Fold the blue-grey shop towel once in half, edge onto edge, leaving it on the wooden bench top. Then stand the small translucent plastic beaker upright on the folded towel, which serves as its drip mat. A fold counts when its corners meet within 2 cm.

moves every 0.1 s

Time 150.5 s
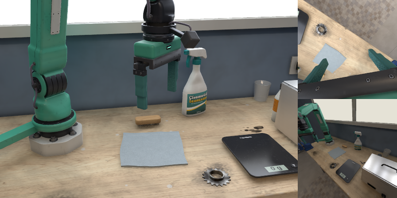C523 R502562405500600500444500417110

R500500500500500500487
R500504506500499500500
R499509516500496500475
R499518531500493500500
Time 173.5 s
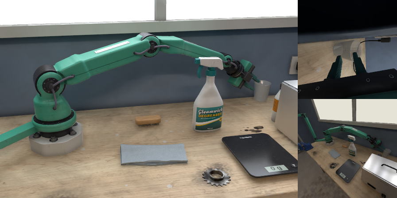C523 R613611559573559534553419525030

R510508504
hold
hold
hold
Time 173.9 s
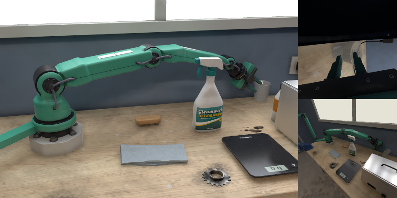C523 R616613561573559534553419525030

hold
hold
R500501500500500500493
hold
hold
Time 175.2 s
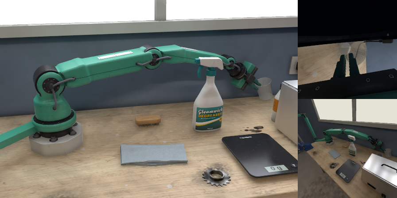C523 R616613561574559534553419525010

R497497496
R496497495500500500495
R496496494
R496497494
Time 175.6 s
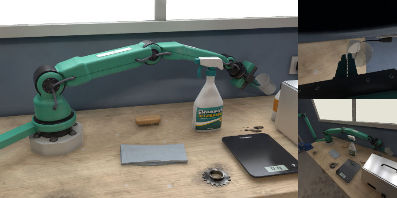C523 R615612559574559534553419525004

R496496494500501500500
R494496494
R490493492
R485490489
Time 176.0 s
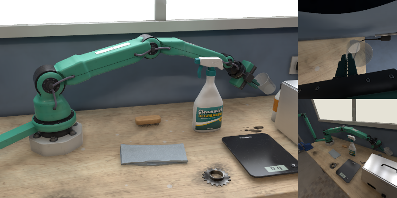C523 R613611557574559533553419524004

R480488487
R479486486
R484489490
hold
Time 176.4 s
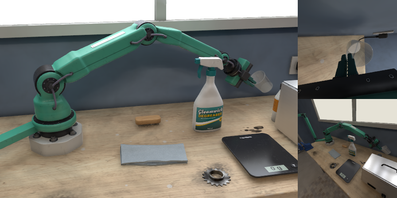C523 R608607554574559533553419524004

R496498498
hold
hold
hold
R494494496499500500500
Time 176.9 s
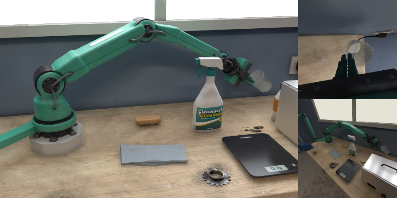C523 R607606553574559533554419524004

R488487492498499501500
R480476485493497503500
R475468479489495505500
R469459472483492508500
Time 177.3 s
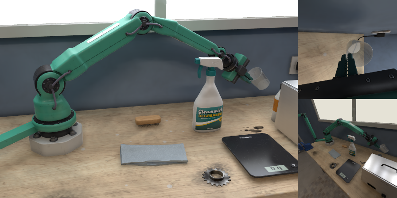C523 R602601549572562531554422530004

R463455467480490511500
R454456464482491513500
R445461464486494515500
R437467466492498515500
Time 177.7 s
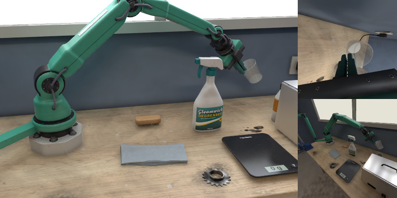C523 R590588539562575525559435548004

R431473468495502514500
R427477470498505514500
R426481472500507513500
R424483474501508513500
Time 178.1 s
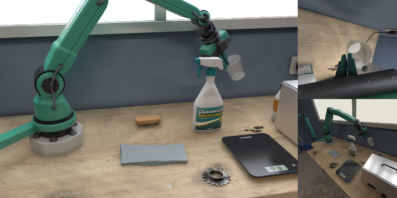C523 R569580530551583520569446548004

R424486474502510512500
R424487474502511512500
R424490471502512512500
R425492468502513512500
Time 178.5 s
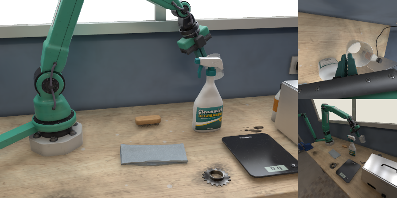C523 R546575522543589517579454539004

R427495464501514512500
R430499459501515512500
R433502454500516512500
R438507448500517512500
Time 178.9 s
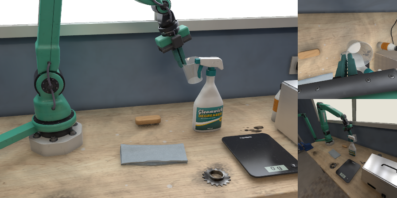C523 R525574510534593513589463526004

R443511443499518511500
R449516438498518511500
R456520434498518510500
R463524430498518510500
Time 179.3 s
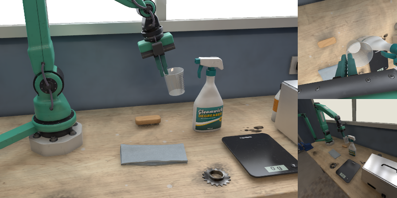C523 R509578492526596506596474510004

R468527428498518509500
R472530427498518509500
R474532427498518509500
R475535428499517508500
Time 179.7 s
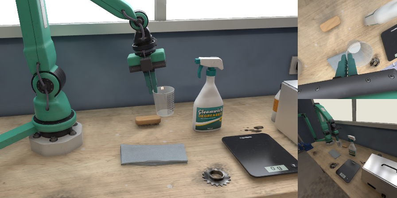C523 R500587472517598500598483492004

R476538432499516508500
R481543447500513506500
R487546463500509504500
R493543479
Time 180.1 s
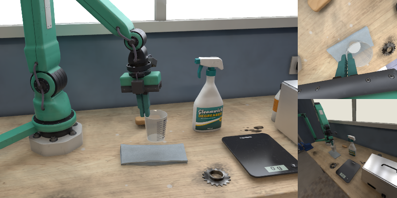C523 R494599455510599498597490478004

R496536489
R498525495
R499516498
hold
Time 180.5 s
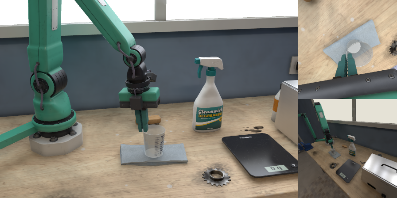C523 R493608452510600498597490476004

R500504500
hold
hold
R500502500500500501520
hold
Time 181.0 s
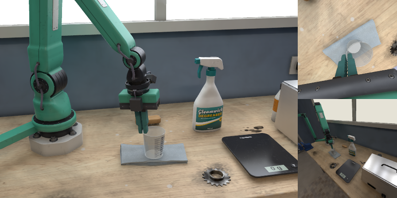C523 R493609452510599498597490476004

hold
R500500500500500500500
R500498500
R500489500
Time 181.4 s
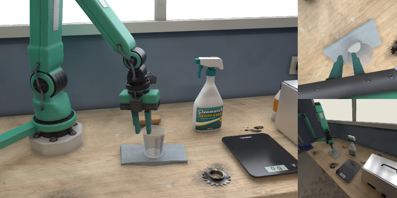C523 R493609452509600498597490476024

R500476500
R501458501
R503445504500503499511
R512441516501514495500
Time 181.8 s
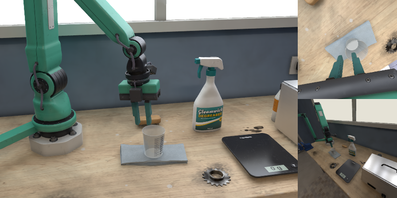C523 R493599452510599498596490476030

R523445531504526491515
R531453543507536488500
R536460550510541486511
R538465553513543486500
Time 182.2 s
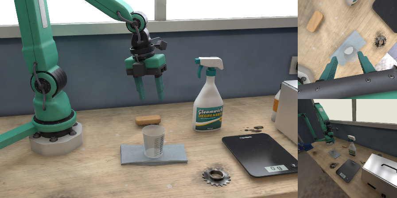C523 R501584462519598498583483447056

R540467555516543486500
R544469557518543487500
R548470557520541488500
R551473554520536490500
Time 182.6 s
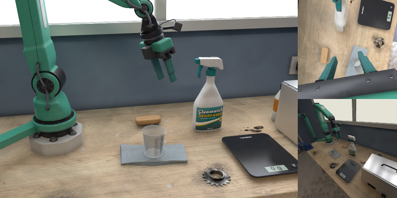C523 R513574478533594503549485414056

R551477547518529492500
R545483536513520494500
R537489524508512496500
R524494514
